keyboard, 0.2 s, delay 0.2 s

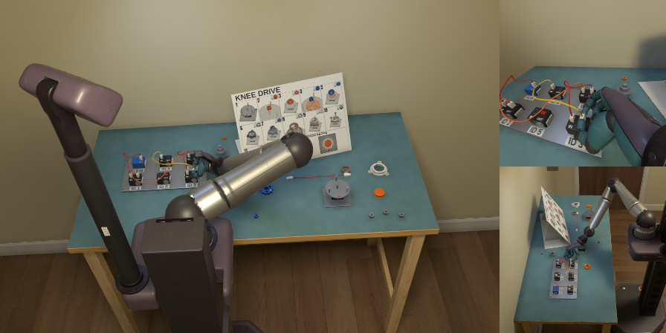R -303 1386 1308, -68 73 2, 1 -2 100, 1, tips 19 34 106, 19 56 108, 6 45 63, -10 43 56, -22 42 51. Base. Camera 1429, -5 72 69, 100 7 0

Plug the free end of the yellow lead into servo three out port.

> e5 x1
